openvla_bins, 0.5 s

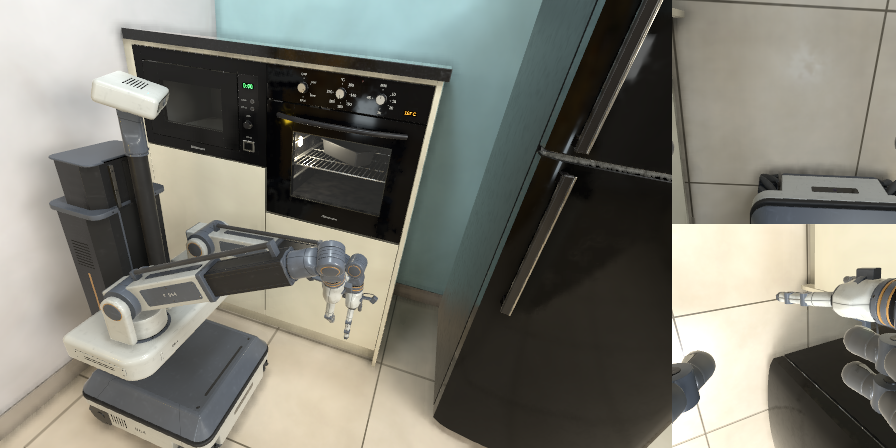R 4 224 933, 6 59 80, 32 -77 55, 75, tips 0 -50 146, 12 42 147, -12 42 147. L 59 357 1208, -4 89 46, -30 43 -85, 126, tips 0 75 145, 12 -74 147, -12 -74 147. Camera 1422, 11 -87 -47

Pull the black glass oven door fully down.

124 41 154 175 141 117 120 128 135 128 128 124 128 128 124 128 104 175 160 126 131 121 255 128 128 128 128 128 128 128 128 128
